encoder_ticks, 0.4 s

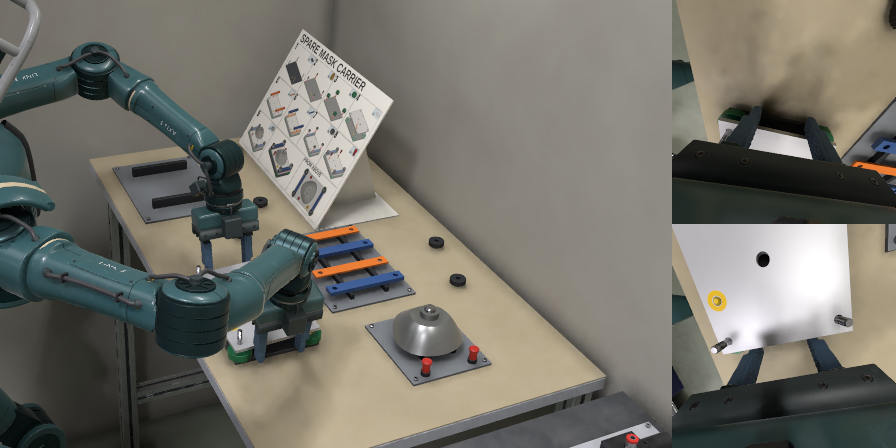R joints 100 67 -113 105 -82 69 -48, 440 -311 21, 3 17 -98, 99 -12 1, 60. L joints 99 3 -112 76 -72 64 -29, 476 -66 23, -1 -15 -99, 99 -13 1, 61. Torso joints 353. Base. Camera -239 -1383 1002, 50 70 -50, 83 -55 6
3191,2809,768,3241,1115,2834,1500,60,3171,2083,778,2917,1229,2777,1713,61,353,0,0,2048

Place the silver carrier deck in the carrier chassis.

3188,2809,772,3246,1122,2824,1492,60,3170,2084,782,2921,1229,2760,1731,60,353,0,0,2048
